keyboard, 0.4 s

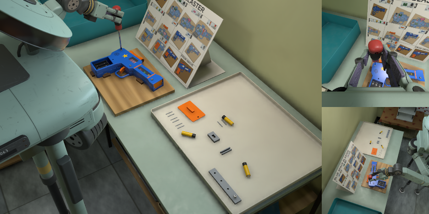R -198 771 1275, 51 62 60, 76 0 -65, 32. Base. Camera 1004, -2 71 71, 100 3 0

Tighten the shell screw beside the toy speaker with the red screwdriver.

> a3 w4 e24 x32
